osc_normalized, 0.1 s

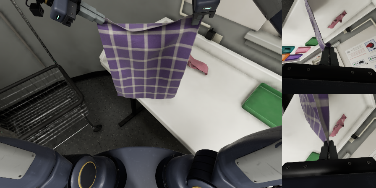R 454 -164 472, 41 -18 -89, 91 -2 42, 2. L 462 127 471, 29 -71 -64, 91 -1 42, 2. Base. Head 0 56. Camera 43 1 681, 56 0 -83, 0 -100 0

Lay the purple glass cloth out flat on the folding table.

[0.000, 0.000, 0.000, 0.000, 0.000, 0.000, 1.00, 0.000, 0.000, 0.000, 0.000, 0.000, 0.000, 1.00, -0.015, -0.019, 0.018, 0.000, 0.000]
